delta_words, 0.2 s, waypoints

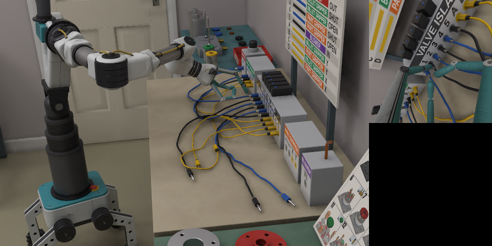R 183 784 1807, 86 50 7, -50 86 -4, 8, tips 0 0 200, 14 8 146, -13 8 146. Base. Camera 877, -3 45 89, 100 6 0

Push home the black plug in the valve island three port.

R right 5 down 5 near 57 tipaway 0 open 1t500500500i500500501m500499500 B500500500
